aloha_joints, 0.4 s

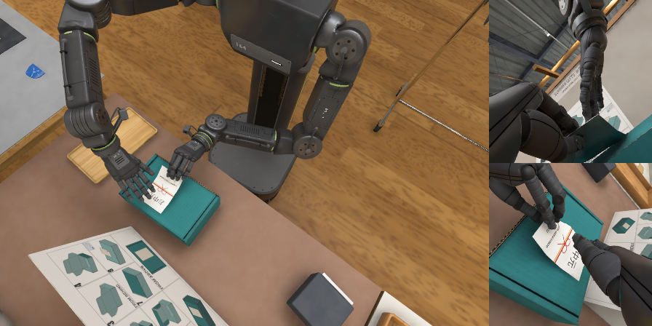R joints 100 35 -113 81 115 -52 -41, 580 -143 127, 2 -22 -98, 25 95 -21, 24, tips 47 87 62, 22 120 81, 4 127 88, -15 122 82, -34 103 72. L joints 22 8 -65 97 103 65 -94, 524 -51 113, 91 -1 -41, -41 1 -91, 0, tips 12 -34 104, 17 -42 105, 3 -44 105, -10 -40 102, -23 -40 92. Torso joints 700. Base. Camera 709 240 861, -39 -16 -91, -50 87 6
[0.389, 0.148, -1.142, 1.698, 1.803, 1.134, -1.634, 0.00, 0.012, -0.034, 0.104, 0.017, -0.042, 0.105, 0.003, -0.044, 0.105, -0.010, -0.040, 0.102, -0.023, -0.040, 0.092, 1.745, 0.616, -1.978, 1.406, 2.000, -0.905, -0.720, 0.30, 0.047, 0.087, 0.062, 0.022, 0.120, 0.081, 0.004, 0.127, 0.088, -0.015, 0.122, 0.082, -0.034, 0.103, 0.072, 0.700, 0.000, 0.000, 0.000]

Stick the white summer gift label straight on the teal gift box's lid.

[0.389, 0.148, -1.142, 1.698, 1.803, 1.134, -1.634, 0.00, 0.013, -0.041, 0.101, 0.017, -0.037, 0.103, 0.004, -0.041, 0.103, -0.011, -0.040, 0.102, -0.023, -0.040, 0.092, 1.668, 0.599, -1.982, 1.389, 1.966, -0.850, -0.723, 0.30, 0.046, 0.087, 0.063, 0.023, 0.120, 0.081, 0.004, 0.129, 0.085, -0.015, 0.122, 0.082, -0.033, 0.103, 0.071, 0.700, 0.000, 0.000, 0.000]
